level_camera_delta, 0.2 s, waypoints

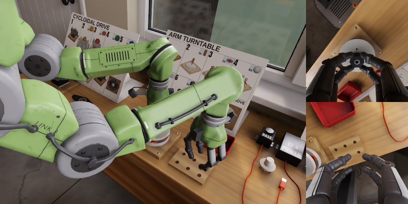R 162 515 408, 0 100 1, 55 0 -83, 26, tips 19 -21 147, 18 21 147, -18 21 146, -18 -21 147. L 32 526 564, -1 100 0, -9 0 100, 14, tips 19 15 146, 18 -15 146, -18 -14 146, -18 15 146. Base. Camera 1389, 3 62 79, 100 -4 0

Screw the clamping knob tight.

R500500500t500500500i500500500m500500499r500500500 L500500500500553500486t500495499i500507498m500506498r500493497 B500500500
